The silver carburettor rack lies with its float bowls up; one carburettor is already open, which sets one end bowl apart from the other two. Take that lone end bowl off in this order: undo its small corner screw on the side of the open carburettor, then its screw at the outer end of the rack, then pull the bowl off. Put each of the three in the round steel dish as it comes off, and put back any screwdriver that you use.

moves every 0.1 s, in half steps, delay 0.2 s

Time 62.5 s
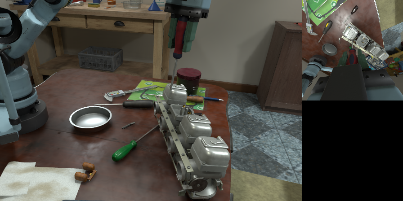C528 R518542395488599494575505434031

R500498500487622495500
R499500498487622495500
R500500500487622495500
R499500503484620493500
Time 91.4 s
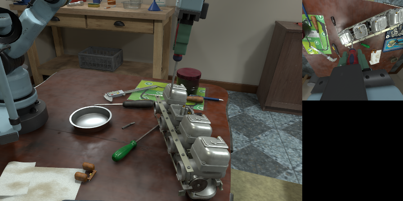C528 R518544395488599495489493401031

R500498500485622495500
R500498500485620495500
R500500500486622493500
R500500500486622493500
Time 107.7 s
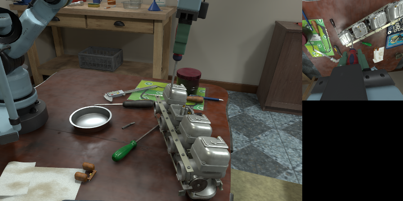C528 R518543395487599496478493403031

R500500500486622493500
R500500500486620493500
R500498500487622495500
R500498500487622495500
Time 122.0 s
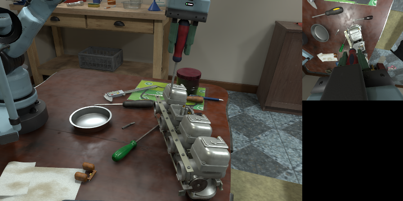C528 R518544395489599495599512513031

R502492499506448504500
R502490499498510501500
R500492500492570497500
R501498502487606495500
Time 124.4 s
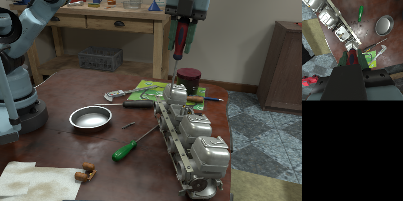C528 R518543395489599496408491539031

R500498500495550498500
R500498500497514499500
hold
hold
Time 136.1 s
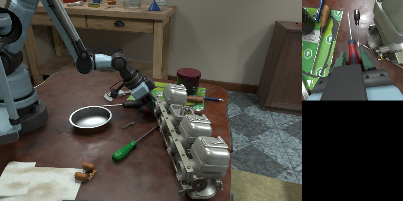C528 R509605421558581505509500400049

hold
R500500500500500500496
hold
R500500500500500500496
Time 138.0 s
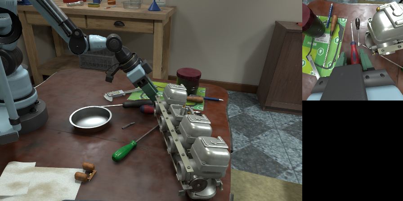C528 R505591422558581506509500400044

hold
hold
R501474493495494504474
R502448484489488511500
R505422474483484518500
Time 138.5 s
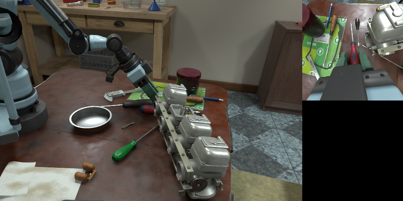C528 R506591422558581505509500400040

R507406469481480523500
R508400462481474527500
R511404452481468532500
R517436430482452542500
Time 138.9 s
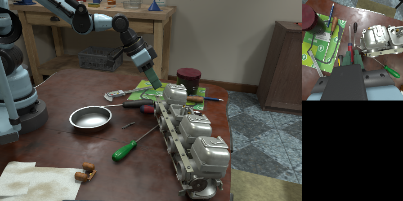C528 R506576417548588503520492402014

R523470408485440554500
R525496403489436558500
R524506410491438558500
R516520438497450545500
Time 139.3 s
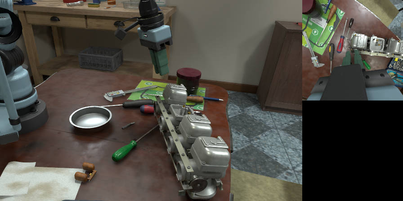C528 R510562404519598502553491416014

R506534467500464532500
R500530489503480518500
R499516498
hold
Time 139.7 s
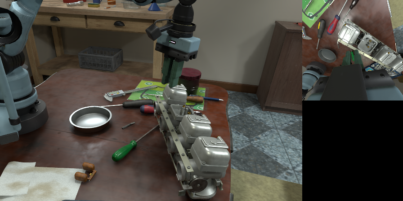C528 R513566390486599501579512440014

hold
hold
R498512501497500499500
R497526499
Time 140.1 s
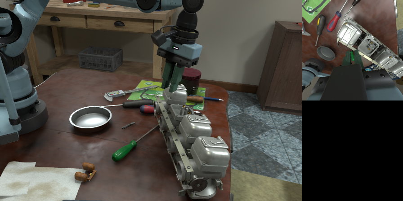C528 R513568390483598501581515443014

R496532500498502501500
R496530502
R499524503
R502516506
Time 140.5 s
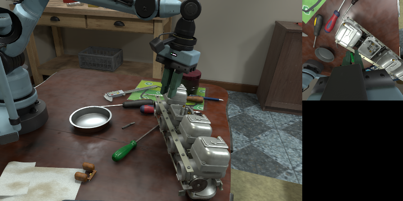C528 R512573390483598500580514442014

R503508507
R503504507
R502502506
hold
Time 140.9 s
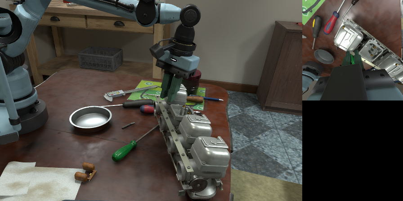C528 R512576391483598500580514442014

hold
R501500502502500499494
hold
R501500502502500499494
hold
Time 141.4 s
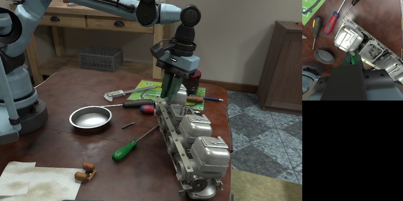C528 R512576391482598500580514442013

hold
R503500501500500500497
hold
hold
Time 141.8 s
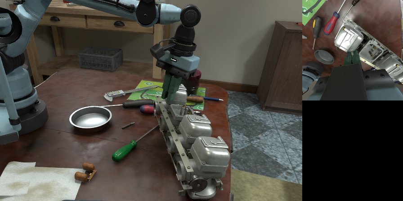C528 R512576391482598500580514442006

hold
R501500502
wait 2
R503494501
R503486501
R504482500
R501484497
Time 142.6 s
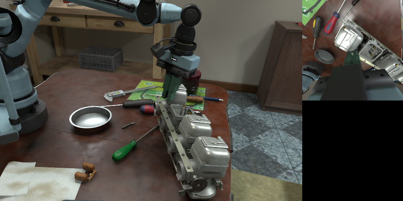C528 R513575391482598500580514442006

R501490497
hold
hold
hold
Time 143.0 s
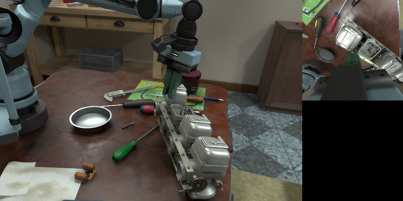C528 R513573391482598500580514442006

R487482495499502498500
R471466492499508498500
R443478504499524492500
R420504522499542487500
R401522534498554486500
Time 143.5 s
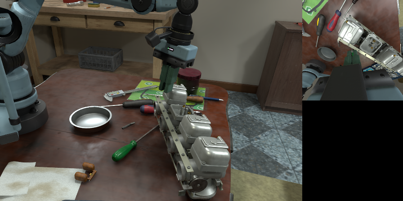C528 R509568390484599500578513439006

R397528540498560484500
R396530540498562484500
R397532538498562484500
R397534538498560484500
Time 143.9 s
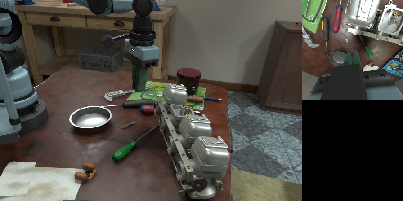C528 R489573397496600503550504413006

R400538534498558484500
R417552523500546489500
R435566511501532493500
R455560506502520495500
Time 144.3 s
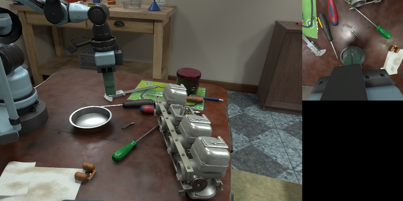C528 R469580404509600500511499401006

R470544501501512497500
R486524502
R496508500
hold
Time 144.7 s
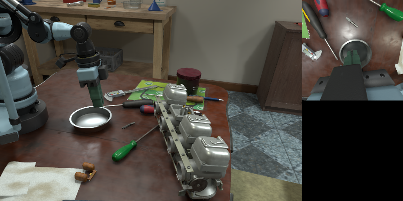C528 R460592405512599499497500400006

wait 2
R499522503502500499500
R498542505
R497546503
R497538503
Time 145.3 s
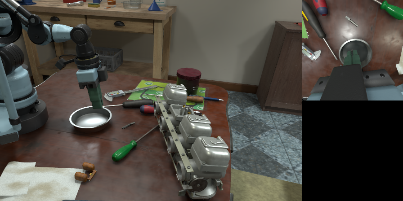C528 R460593406512599500497500400006

R498534501
R500530500
R500518500
hold
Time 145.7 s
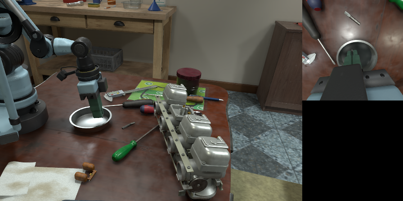C528 R459602406513599500497500400006

hold
hold
R500500500500500500510
hold
hold
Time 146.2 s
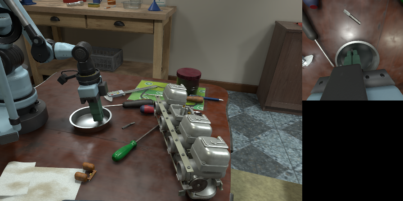C528 R459604406512599500497500400006

hold
hold
hold
hold
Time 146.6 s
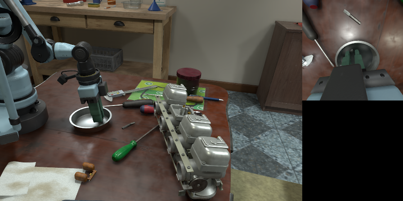C528 R459604406512599500497500400016

hold
R502474499500500500525
R502448499
R506426500
R513412501
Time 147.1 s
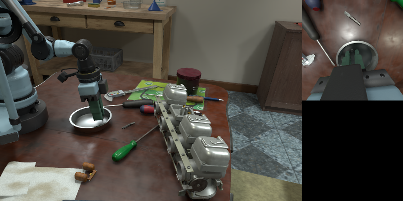C528 R460601406512599500497500400016

R535410505498498496500
R558420515500498489500
R580448537501498471500
R590472561500496452500
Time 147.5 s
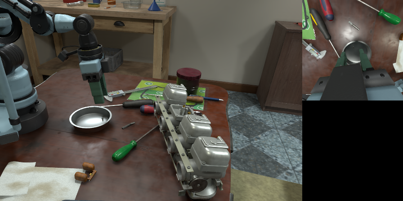C528 R464584407514599500498500400041

R587490570499494444500
R582500568501494445500
R565518547501496461500
R546538522502498478500
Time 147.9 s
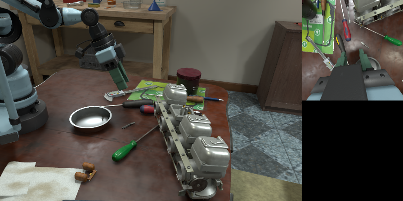C528 R482579418543590500501500400041

R532552504500498489500
R524556496
R519554494
R515546494
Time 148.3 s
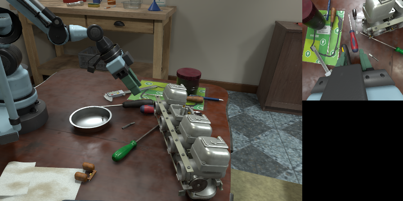C528 R491587423556583501502500400041

R507528497
R504512498
hold
hold
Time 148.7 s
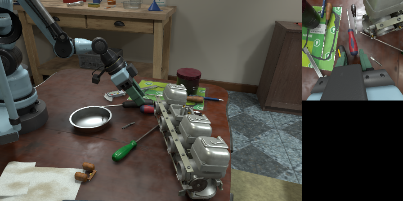C528 R493594422557582501502500400041

hold
R506514498
R514528497
R517530495
R514524498
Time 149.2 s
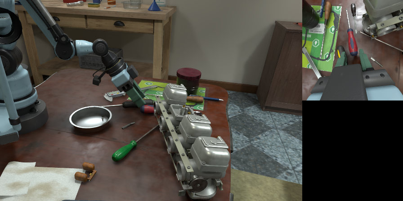C528 R494596421557582501502500400041

R513522499
R513522501
R515522500
R513518499
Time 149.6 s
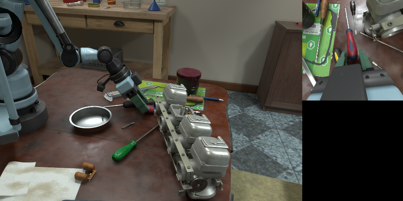C528 R497602421557582501502500400041

R508512499
hold
hold
hold
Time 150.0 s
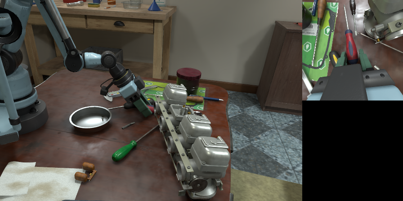C528 R500605421557582501502500400041

R500502500500500500496
hold
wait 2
R500500500500500500496
hold
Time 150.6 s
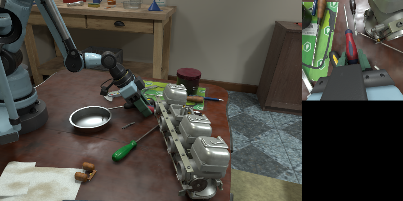C528 R500605421556583502503500400037

R500498500500500500496
hold
R500500500500500500496
R500500500
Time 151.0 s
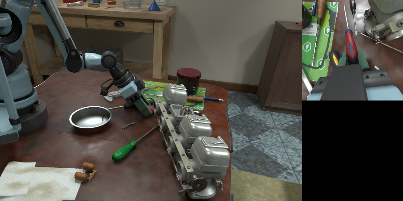C528 R500605421556583502503500400032

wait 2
R500472500
R500442500
R500412500
R502396499497498499500
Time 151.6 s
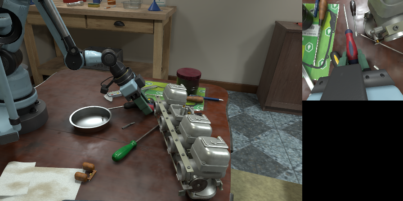C528 R500601421556583502503500400032

R504386500486488497500
R510388503471474497500
R516406502448456495500
R520424502432442493500
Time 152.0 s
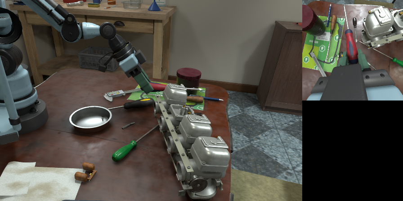C528 R500580421556583500508494400032

R523434504424434494500
R524436505424434494500
R526438507424434494500
R526440507424434494500
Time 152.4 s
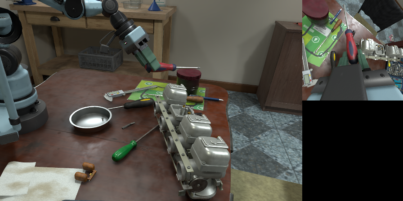C528 R504564421562577486544451425032

R524458505421438498500
R521480504418442499500
R519498505415448502500
R519508505413450503500
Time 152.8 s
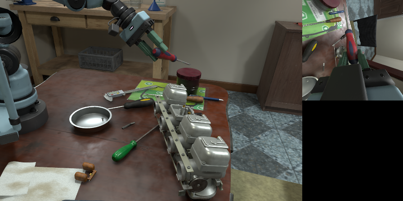C528 R509554423572565477564424487032

R519512505411452504500
R519512505413452505500
R520512507413452505500
R518512508415452504500
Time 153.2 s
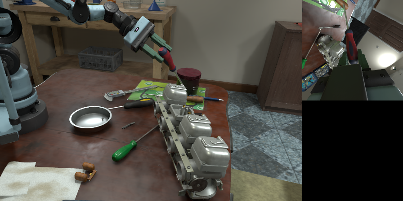C528 R513556424581549468558440554032

R516514508424458503500
R513516505437466504500
R509526505456476503500
R503534503476486504500
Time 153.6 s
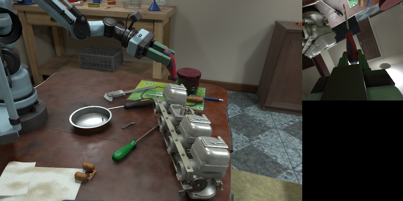C528 R517559425590534471535485592032

R497528503493494516500
R493516503506498530500
R488510503510500541500
R486510502512502545500
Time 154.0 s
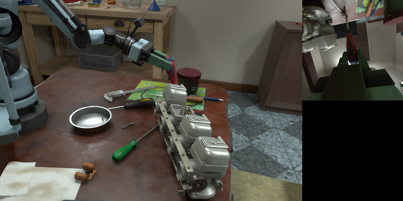C528 R517564426590536475527501596032

R484510502512502545500
R484510504512500545500
R484508504512500545500
R484508504514500544500
